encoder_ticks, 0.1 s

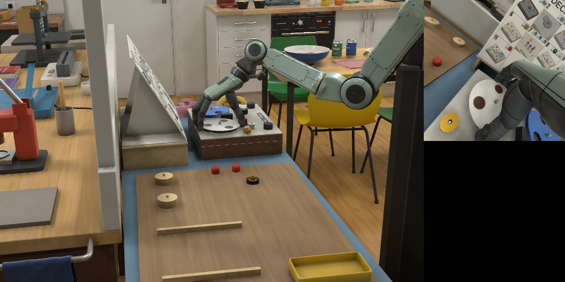R joints 91 25 87 26 -80 -35, 183 -624 91, 8 -2 -100, 61 -79 6, 115, tips 20 -21 141, 28 115 150, 5 117 150, -16 112 145. Torso joints 720. Base. Camera 1725 138 656, -84 -43 -34, -45 89 -2
3079,2327,3040,2346,1134,1652,115,20,-21,141,28,115,150,5,117,150,-16,112,145,720,0,0,2048

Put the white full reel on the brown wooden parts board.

3079,2327,3039,2346,1135,1652,100,20,-2,147,27,100,152,5,107,150,-16,107,146,720,0,0,2048
